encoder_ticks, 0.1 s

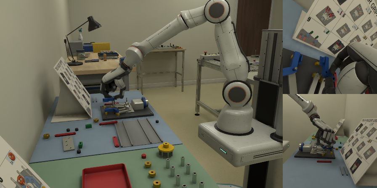R joints 37 11 111 -20 22 -6, 544 -383 877, -8 -19 -98, 87 -49 2, 2, tips 25 50 154, 26 82 157, 9 64 89, -14 61 79, -31 59 72. Torso joints 387. Base. Camera 765 870 1264, -28 -92 -28, -96 29 -2
2471,2170,3312,1824,2299,1985,2,25,50,154,26,82,157,9,64,89,-14,61,79,-31,59,72,387,0,0,2048

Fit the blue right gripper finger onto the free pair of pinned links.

2473,2171,3311,1839,2297,1965,0,26,59,151,27,73,152,9,64,88,-14,62,78,-31,59,72,387,0,0,2048
